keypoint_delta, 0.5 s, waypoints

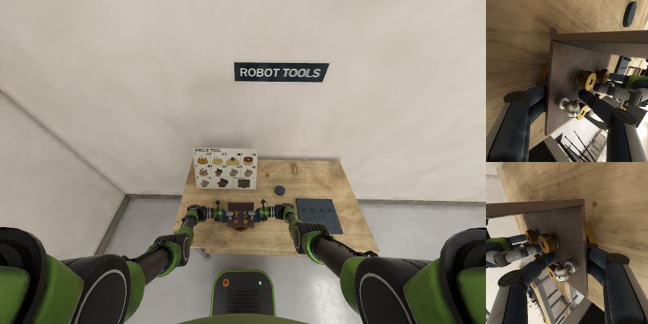R 34 977 343, -72 69 -2, 69 72 -4, 24, tips 0 -26 145, 12 15 144, -12 15 144. L -60 977 342, 70 71 3, 71 -70 5, 24, tips 0 26 145, 12 -15 144, -12 -15 144. Base. Head 0 52. Camera 1025, 0 78 62, 100 0 0

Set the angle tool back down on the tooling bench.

R498505497466467502538538497t500492500i500545501m500543500 L502507497534467502462537496t500508500i500457502m500457502 B500500500 E500500
